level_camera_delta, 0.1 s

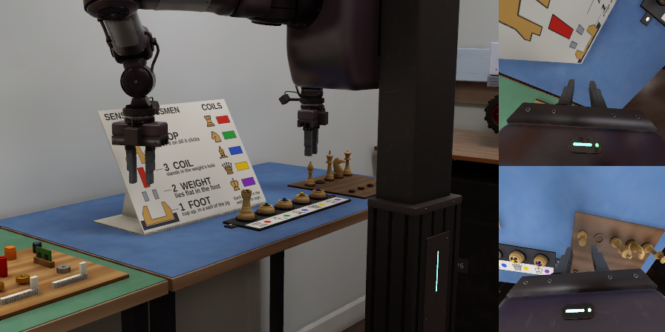R 177 326 2044, 0 100 0, 41 0 91, 35. L -231 303 1520, 0 100 0, 96 0 -29, 28. Base. Camera 429, 0 18 98, 100 0 0

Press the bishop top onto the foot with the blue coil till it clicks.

R501508502500501500500 L500500500500500500500 B500500500
